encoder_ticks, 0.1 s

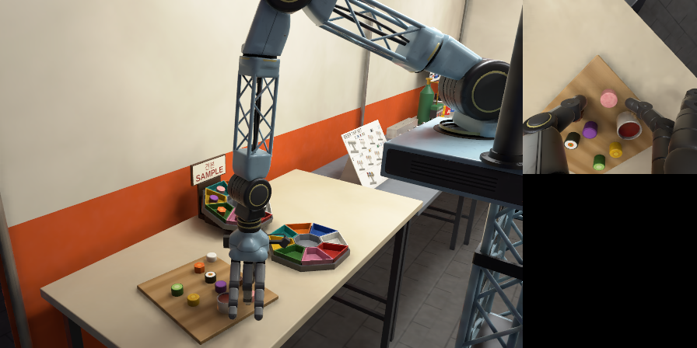R joints -41 60 4 116 -31 5 -53, 431 381 48, -1 1 -100, -60 80 2, 66, tips 0 -52 176, 30 123 158, 0 37 178, -30 125 157. Torso joints 750. Camera -190 1100 717, 59 -73 -34, -77 -64 1
1576,2732,2095,3365,1698,2104,1445,66,0,-52,176,30,123,158,0,37,178,-30,125,157,750

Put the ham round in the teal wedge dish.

1580,2741,2096,3359,1696,2101,1443,53,0,-41,176,30,125,157,0,34,178,-30,125,157,750
